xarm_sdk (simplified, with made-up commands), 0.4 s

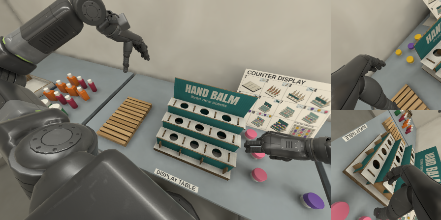R 414 -111 1021, 28 8 -96, -27 96 0, 65, tips 15 7 125, 23 87 126, 6 87 125, -10 41 66, -21 39 60. L 358 428 1216, 0 0 -100, -100 0 0, 96, tips 15 12 123, 21 -106 124, 4 -106 125, -13 -107 122, -28 -104 102. Base. Head 38 49. Camera 53 48 1474, 52 40 -75, 61 -79 0
right.set_servo_cartesian([413.6, -111.4, 1020.8, -179.8, 17.2, -164.4])
right.set_gripper_position(575)
right.move_thumb(14.8, 7.3, 124.8)
right.move_index(23.4, 87.3, 125.8)
right.move_middle(6.3, 87.1, 125.5)
right.move_ring(-9.7, 40.6, 65.8)
right.move_little(-21.3, 39.4, 59.5)
left.set_servo_cartesian([358.3, 428.2, 1215.6, -179.7, -0.2, -90.1])
left.set_gripper_position(850)
left.move_thumb(15.1, 12.0, 123.1)
left.move_index(21.1, -105.7, 124.2)
left.move_middle(4.0, -106.2, 125.3)
left.move_ring(-12.5, -106.9, 121.5)
left.move_little(-28.1, -104.4, 102.2)
base.move(0.0, 0.0, 0.0)
head.move(37.7, 48.8)

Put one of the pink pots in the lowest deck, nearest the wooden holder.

right.set_servo_cartesian([406.9, -170.4, 950.9, -180.1, 16.7, -164.5])
right.set_gripper_position(590)
right.move_thumb(14.9, 5.9, 124.7)
right.move_index(23.4, 87.6, 125.7)
right.move_middle(6.2, 88.2, 125.5)
right.move_ring(-9.7, 40.7, 66.1)
right.move_little(-20.3, 39.4, 58.9)
left.set_servo_cartesian([357.6, 429.0, 1215.7, -179.7, -0.2, -90.0])
base.move(-0.2, 0.1, 0.0)
